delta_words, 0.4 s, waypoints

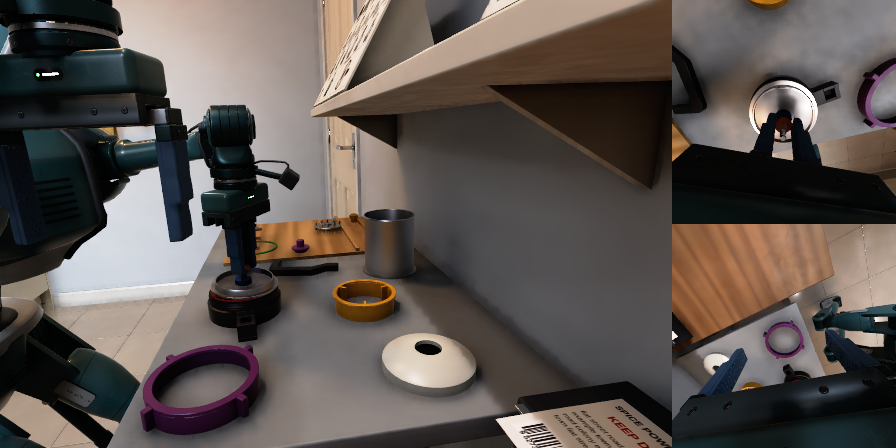R -182 67 286, 0 100 0, -100 0 5, 110. L -154 203 573, 0 100 0, -35 0 -94, 22. Base. Camera 286, -1 25 97, 100 4 0

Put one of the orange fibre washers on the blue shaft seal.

R right 0 L right 1 down 12 near 1 tipaway 0 close 8
